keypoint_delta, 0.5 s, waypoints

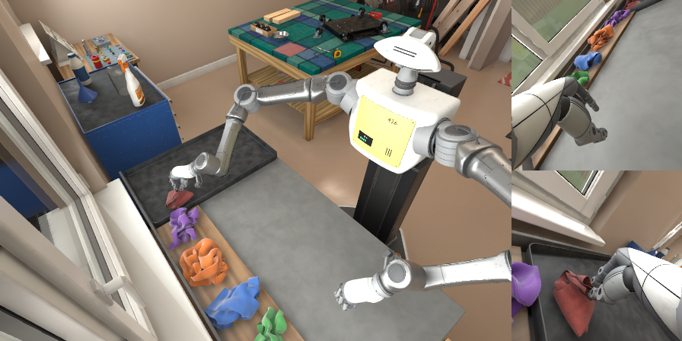R -421 989 876, -30 95 6, -93 -31 18, 0, tips 17 40 136, 25 54 136, 5 52 135, -11 46 60. L 229 979 359, 0 100 0, 100 0 2, 23, tips 14 -23 134, 17 -79 136, 7 -47 80, -11 -44 72. Base. Camera 1061, -5 72 70, 100 7 0

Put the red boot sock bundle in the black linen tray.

R509503499493499502494498501t503527489i497488495m500490495r500499501 L500500500505500501496500500t500500500i500500500m500500500r500500499 B500500500
